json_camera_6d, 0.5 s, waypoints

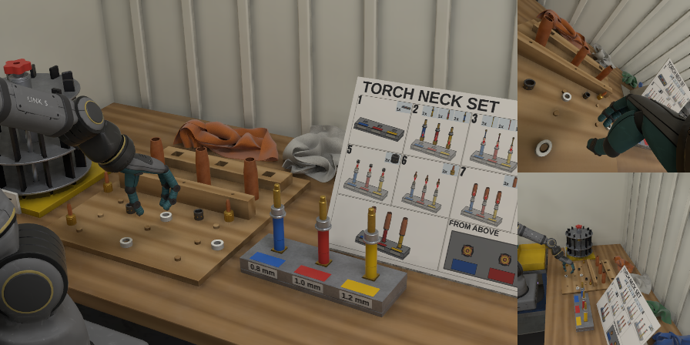R -182 56 1469, 6 89 44, 87 -27 42, 32, tips 13 17 104, 18 61 105, 3 61 105. Base. Camera 792, -5 -89 -45
{"arm": {"position": [-0.182, 0.056, 1.469], "rotation": [-0.492, -0.361, 0.792, 0.869, -0.265, 0.419], "gripper": 0.032, "thumb": [0.013, 0.017, 0.104], "index": [0.018, 0.061, 0.105], "middle": [0.003, 0.061, 0.105]}, "base": [0.000, 0.000, 0.000]}

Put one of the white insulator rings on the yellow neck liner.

{"arm": {"position": [-0.235, 0.076, 1.493], "rotation": [-0.412, -0.387, 0.825, 0.910, -0.227, 0.347], "gripper": 0.032, "thumb": [0.013, 0.018, 0.105], "index": [0.017, 0.061, 0.105], "middle": [0.003, 0.062, 0.105]}, "base": [0.000, 0.000, 0.000]}
